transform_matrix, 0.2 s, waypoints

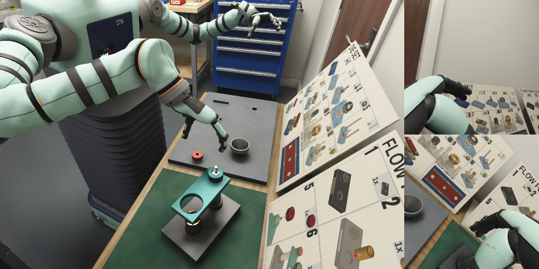R 552 -202 149, 0 3 -100, 100 9 1, 80, tips 13 -7 104, 18 85 105, 3 85 106. L 520 299 251, 25 -89 -39, -90 -7 -42, 81, tips 13 10 103, 18 -89 104, 3 -89 105. Camera 741 -554 492, -37 68 -63, 88 47 -1
right matrix: -0.092 0.996 0.005 0.552 0.995 0.092 0.026 -0.202 0.026 0.007 -1.000 0.149; gripper: 0.080; thumb: 0.013 -0.007 0.104; index: 0.018 0.085 0.105; middle: 0.003 0.085 0.106
left matrix: -0.348 -0.903 0.251 0.520 -0.458 -0.070 -0.886 0.299 0.818 -0.423 -0.389 0.251; gripper: 0.081; thumb: 0.013 0.010 0.103; index: 0.018 -0.089 0.104; middle: 0.003 -0.089 0.105

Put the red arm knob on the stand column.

right matrix: -0.246 0.969 -0.002 0.525 0.969 0.246 0.018 -0.170 0.018 0.002 -1.000 0.128; gripper: 0.079; thumb: 0.013 -0.007 0.105; index: 0.017 0.085 0.105
left matrix: -0.348 -0.903 0.251 0.520 -0.457 -0.070 -0.886 0.299 0.818 -0.423 -0.389 0.251
